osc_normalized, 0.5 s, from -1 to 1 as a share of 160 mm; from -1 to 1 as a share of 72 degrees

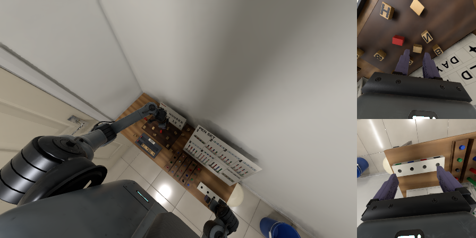R 159 -259 139, 0 0 -100, 0 100 0, 94. L 375 308 53, 0 0 -100, 80 59 0, 34. Base. Head 37 69. Camera 205 34 970, 29 22 -93, 60 -80 0

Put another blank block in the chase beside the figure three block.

[0.000, 0.000, 0.000, 0.000, 0.000, 0.000, -1.00, 0.004, 0.009, -0.130, 0.000, 0.001, -0.011, 0.28, 0.000, 0.000, 0.000, 0.000, 0.000]
